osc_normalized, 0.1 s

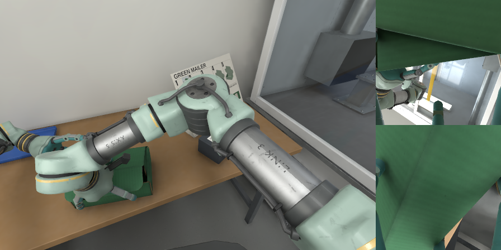R 447 172 89, 43 0 -90, -90 1 -43, 142, tips 0 -82 146, 72 41 147, -72 44 145. L 546 262 118, -28 -91 -30, 77 -2 -64, 142, tips 0 85 145, 80 -42 143, -71 -41 146. Base. Camera 111 -11 566, 77 -13 -62, -17 -99 0

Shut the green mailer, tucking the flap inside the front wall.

[0.000, 0.000, 0.000, 0.000, 0.000, 0.000, -0.90, 0.000, 0.000, 0.000, 0.000, 0.000, 0.000, 0.000, 0.000, 0.000, 0.000, 0.000, 0.000, 0.000, 0.000, 0.000, -0.95, 0.000, -0.009, 0.000, -0.019, -0.002, 0.005, 0.000, 0.000, 0.000, 0.000, 0.000, 0.000]
